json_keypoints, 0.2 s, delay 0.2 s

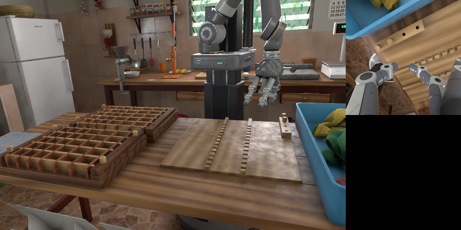R 301 372 134, 0 -1 -100, 98 -22 0, 26, tips 0 -26 176, 30 123 158, 0 24 178, -30 124 157. Base. Camera 1355 626 418, -78 -55 -30, -56 82 -6
{"arm": {"points": [300.5, 372.5, 254.5, 278.1, 376.7, 134.4, 323.4, 366.5, 134.5], "thumb": [0.0, -25.9, 175.8], "index": [30.3, 123.3, 158.3], "middle": [0.0, 23.7, 177.9], "ring": [-30.3, 124.4, 157.1]}, "base": [0.0, 0.0, 0.000]}

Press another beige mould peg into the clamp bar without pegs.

{"arm": {"points": [268.2, 434.1, 223.0, 245.4, 437.9, 103.0, 291.2, 431.8, 103.0], "thumb": [0.0, -25.4, 175.7], "index": [30.3, 124.9, 157.5], "middle": [0.0, 23.4, 178.1], "ring": [-30.3, 124.1, 157.4]}}
